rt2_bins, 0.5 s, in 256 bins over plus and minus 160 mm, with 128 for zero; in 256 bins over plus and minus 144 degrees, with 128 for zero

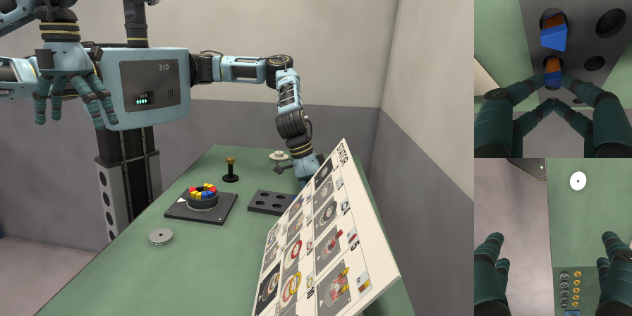R 341 -304 321, 0 0 -100, 88 47 0, 112, tips 19 -66 131, 19 66 131, -19 66 131, -19 -66 131. L 601 186 58, 37 17 -91, -42 91 0, 14, tips 19 14 131, 19 -16 131, -19 -7 128, -19 8 128. Base. Camera 948 -501 451, -65 68 -35, 72 69 0

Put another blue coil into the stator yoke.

0 128 128 128 128 128 128 0 128 128 128 128 128 128 128 128 128 128 128 128 126 127 160 128 128 128 255 128 129 128 128 127 129 128 126 129 128 129 128 128 128 128
